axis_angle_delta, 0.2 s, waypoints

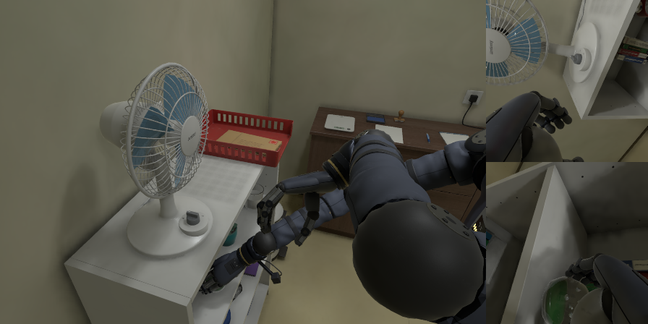R 709 -18 25, 55 -21 -81, 42 91 5, 82, tips 15 -1 125, 21 96 126, 4 96 125, -12 98 122, -28 98 106. L 490 118 440, 13 61 -78, -99 9 -9, 48, tips 14 -15 124, 21 -78 125, 4 -79 125, -12 -79 122, -27 -81 109. Camera 426 536 855, 28 -80 -53, -94 -33 0

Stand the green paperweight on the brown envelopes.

right position: 0.0 -0.1 0.0; rotation: -0.03 -0.56 0.83 0.1; gripper: 5.6; thumb: 0.0 1.3 0.0; index: 0.0 -1.5 0.0; middle: 0.0 -1.5 0.0; ring: 0.0 -1.4 0.0; little: 0.0 -1.3 0.4
left position: 0.1 -0.1 0.0; gripper: 4.8; thumb: 0.0 0.0 0.0; index: 0.0 0.0 0.0; ring: 0.0 0.0 0.0; little: 0.0 0.0 0.0
